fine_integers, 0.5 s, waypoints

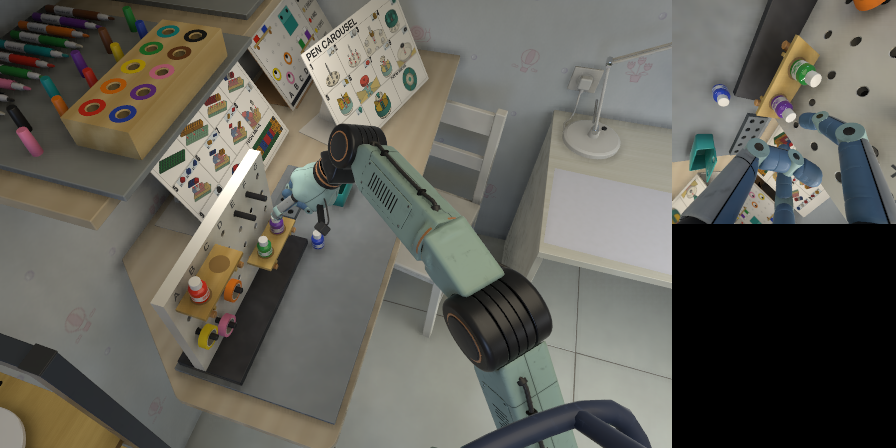R 601 -208 185, 56 14 -82, 80 18 57, 41, tips 0 29 102, 25 14 147, -25 14 147. Camera 155 264 938, 36 -51 -78, -84 -53 -4
60094,-20828,18517,16730,21060,6689,4073,0,2861,10232,2484,1351,14716,-2450,1399,14700

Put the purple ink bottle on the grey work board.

62643,-20301,14875,16731,21059,6691,4129,0,2865,10226,2526,1364,14723,-2454,1413,14695
